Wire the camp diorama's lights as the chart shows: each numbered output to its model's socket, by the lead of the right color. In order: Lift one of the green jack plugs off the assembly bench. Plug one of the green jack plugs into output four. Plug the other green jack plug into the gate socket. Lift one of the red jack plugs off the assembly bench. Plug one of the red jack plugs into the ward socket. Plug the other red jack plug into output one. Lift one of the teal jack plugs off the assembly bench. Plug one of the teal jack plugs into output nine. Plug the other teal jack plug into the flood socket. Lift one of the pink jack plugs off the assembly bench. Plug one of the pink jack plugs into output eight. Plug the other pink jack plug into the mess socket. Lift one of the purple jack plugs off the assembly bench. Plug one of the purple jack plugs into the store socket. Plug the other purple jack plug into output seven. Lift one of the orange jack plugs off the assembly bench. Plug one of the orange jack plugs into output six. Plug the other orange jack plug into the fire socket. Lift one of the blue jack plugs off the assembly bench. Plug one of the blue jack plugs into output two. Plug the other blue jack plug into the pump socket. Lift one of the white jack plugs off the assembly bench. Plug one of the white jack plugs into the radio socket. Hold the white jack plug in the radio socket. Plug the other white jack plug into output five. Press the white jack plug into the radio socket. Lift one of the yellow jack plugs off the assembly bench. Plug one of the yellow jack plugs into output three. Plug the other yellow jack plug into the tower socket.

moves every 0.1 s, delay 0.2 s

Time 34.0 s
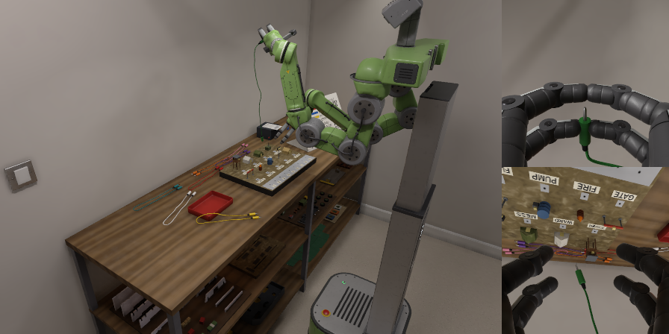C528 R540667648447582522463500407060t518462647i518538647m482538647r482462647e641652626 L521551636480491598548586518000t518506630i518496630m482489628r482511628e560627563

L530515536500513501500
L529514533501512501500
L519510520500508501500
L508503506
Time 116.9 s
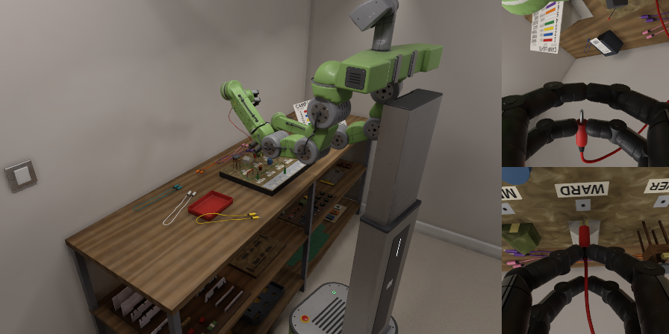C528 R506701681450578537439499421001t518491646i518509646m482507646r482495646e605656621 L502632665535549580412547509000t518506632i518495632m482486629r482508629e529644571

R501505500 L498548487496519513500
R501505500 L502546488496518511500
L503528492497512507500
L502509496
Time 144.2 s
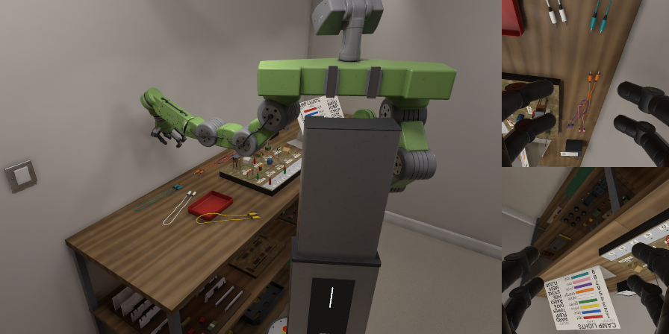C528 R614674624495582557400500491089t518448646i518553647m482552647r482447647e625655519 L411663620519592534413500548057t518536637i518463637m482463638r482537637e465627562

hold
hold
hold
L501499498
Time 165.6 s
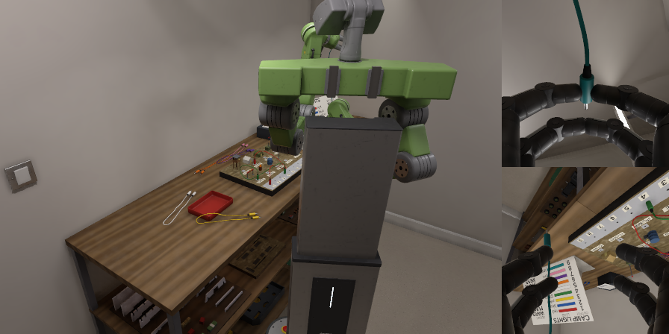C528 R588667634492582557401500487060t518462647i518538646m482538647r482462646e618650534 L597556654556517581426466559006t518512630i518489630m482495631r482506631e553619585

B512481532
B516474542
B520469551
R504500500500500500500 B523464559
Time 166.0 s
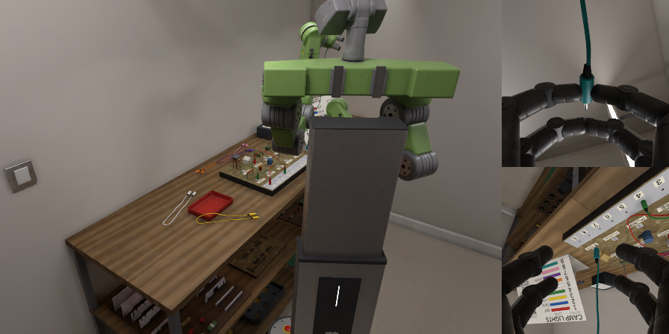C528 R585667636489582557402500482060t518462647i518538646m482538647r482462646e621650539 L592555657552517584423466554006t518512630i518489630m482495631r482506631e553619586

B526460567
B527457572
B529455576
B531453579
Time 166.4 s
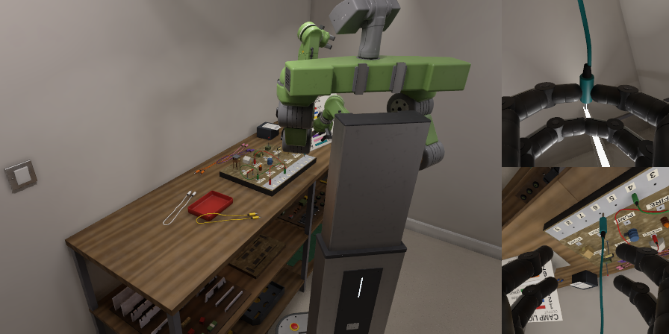C528 R579667644481582555405500468060t518462647i518538646m482538647r482462646e630650555 L584556666539517590416466543006t518512630i518489630m482495631r482506631e555619590

B532453580
B532454580
B531455578
B529456574
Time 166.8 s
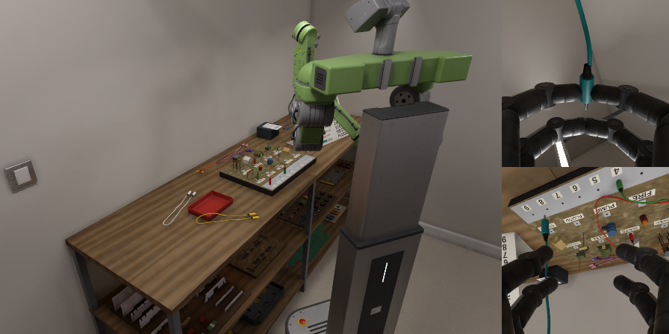C528 R565667655468582548417500444060t518462647i518538646m482538647r482462646e637650579 L564556677514517597408466519006t518512630i518489630m482495631r482506631e555619596

B526459568
B523464561
B520468554
B517473545
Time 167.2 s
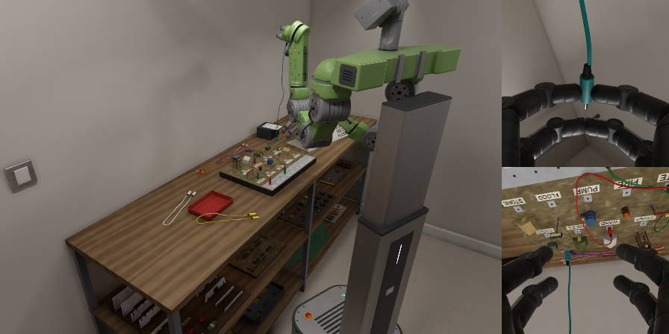C528 R551667662458582539431500427060t518462647i518538646m482538647r482462646e637650603 L545556683492518598406466499006t518512630i518489630m482495631r482506631e554619601

B513479535
B509485525
B505491514
hold
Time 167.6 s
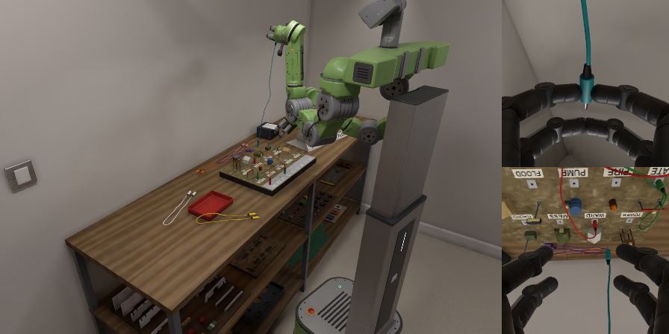C528 R541667663453582533442500418060t518462647i518538646m482538647r482462646e635650618 L532556684479517596407466485006t518512630i518489630m482495631r482506631e553619604

hold
hold
hold
hold
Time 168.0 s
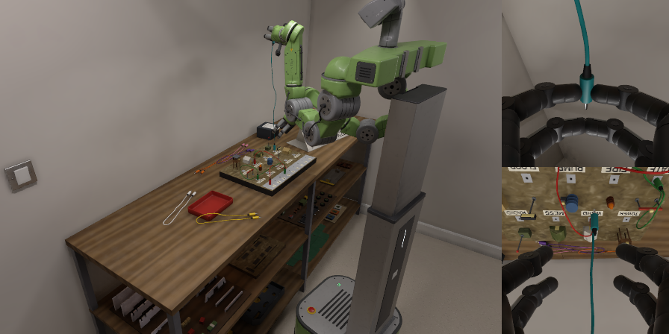C528 R540667663452582532444500417060t518462647i518538646m482538647r482462646e635650620 L530556684476517596407466483006t518512630i518489630m482495631r482506631e553619605

hold
hold
hold
hold
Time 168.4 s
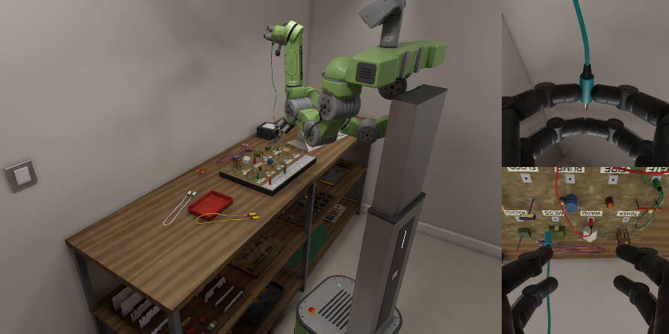C528 R539667663452582532444500417060t518462647i518538646m482538647r482462646e635650620 L530556683476517596407466483006t518512630i518489630m482495631r482506631e553619605

hold
hold
hold
hold
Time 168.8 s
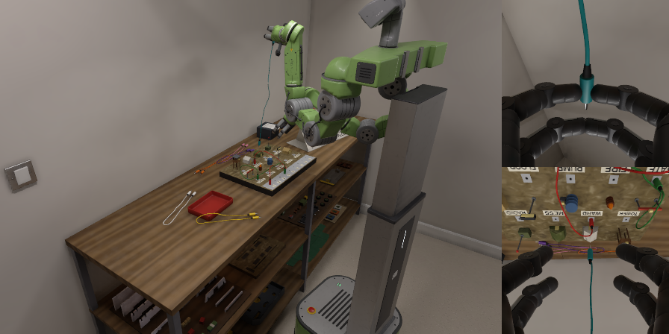C528 R539667663452582532444500417060t518462647i518538646m482538647r482462646e635650620 L530556683476517596407466483006t518512630i518489630m482495631r482506631e553619605

hold
hold
hold
hold
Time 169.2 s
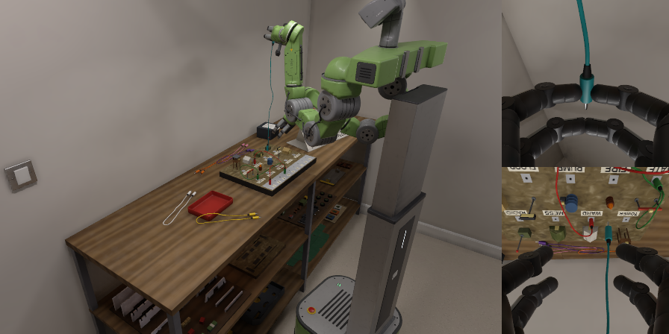C528 R539667663452582532444500417060t518462647i518538646m482538647r482462646e635650620 L530556683476517596407466483006t518512630i518489630m482495631r482506631e553619605

hold
hold
hold
hold
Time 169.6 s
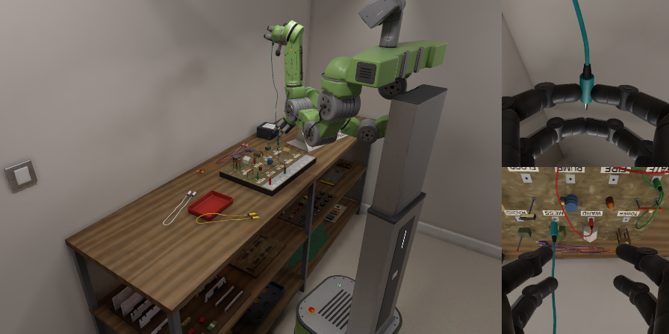C528 R539667663452582532444500417060t518462647i518538646m482538647r482462646e635650620 L530556683476517596407466483006t518512630i518489630m482495631r482506631e553619605

hold
hold
hold
hold
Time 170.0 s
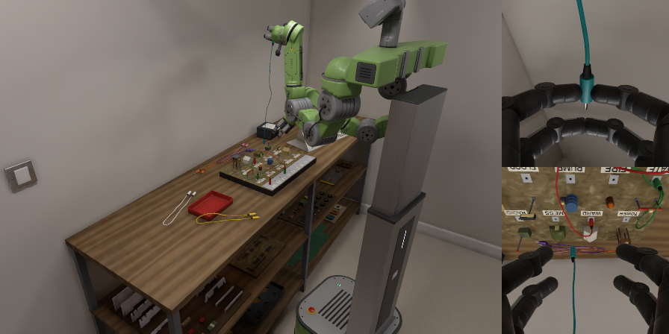C528 R539667663452582532444500417060t518462647i518538646m482538647r482462646e635650620 L530556684476517596407466483006t518512630i518489630m482495631r482506631e553619605

hold
hold
hold
hold
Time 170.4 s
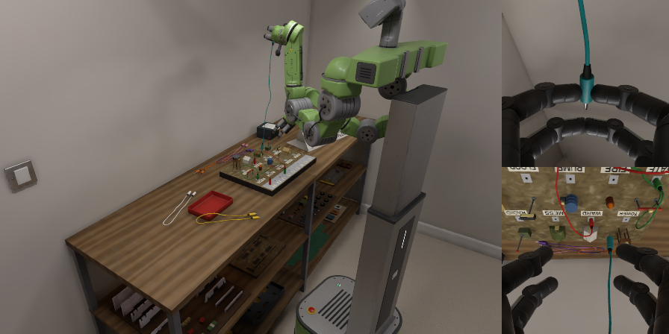C528 R539667663452582532444500417060t518462647i518538646m482538647r482462646e635650620 L530556683476517596407466483006t518512630i518489630m482495631r482506631e553619605

hold
hold
hold
hold
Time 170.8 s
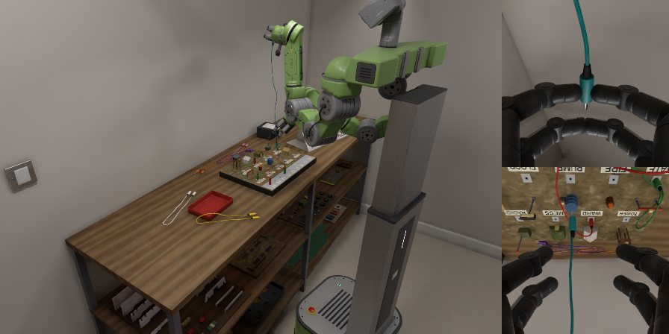C528 R539667663452582532444500417060t518462647i518538646m482538647r482462646e635650620 L530556683476517596407466483006t518512630i518489630m482495631r482506631e553619605

hold
hold
hold
hold
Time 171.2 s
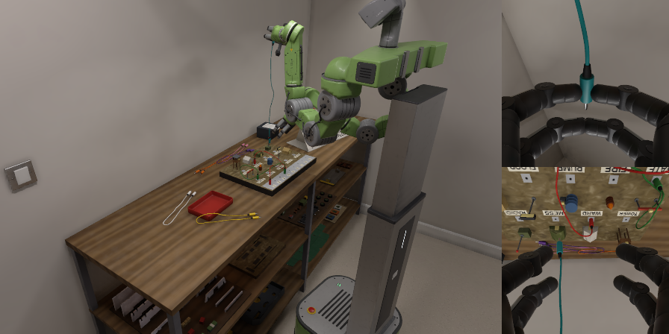C528 R539667663452582532444500417060t518462647i518538646m482538647r482462646e635650620 L530556683476517596407466483006t518512630i518489630m482495631r482506631e553619605

hold
hold
hold
hold
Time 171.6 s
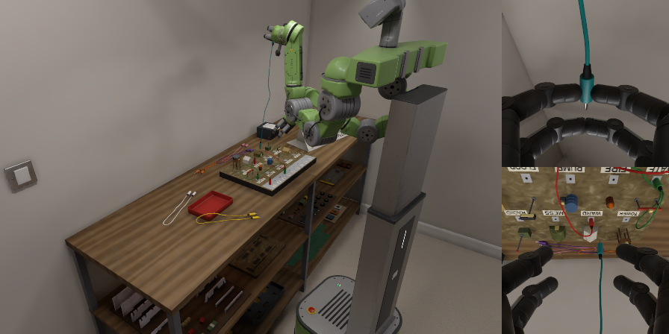C528 R539667663452582532444500417060t518462647i518538646m482538647r482462646e635650620 L530556683476517596407466483006t518512630i518489630m482495631r482506631e553619605

hold
hold
hold
hold
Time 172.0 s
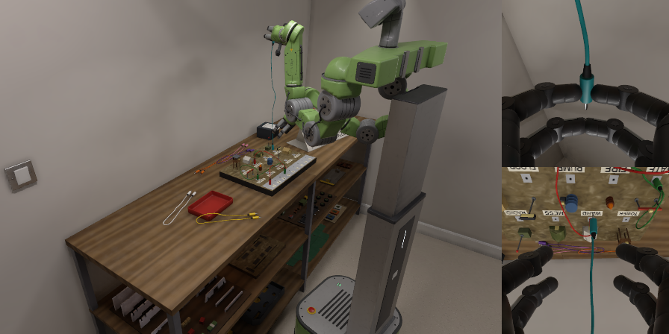C528 R539667663452582532444500417060t518462647i518538646m482538647r482462646e635650620 L530556683476517596407466483006t518512630i518489630m482495631r482506631e553619605

hold
hold
hold
hold
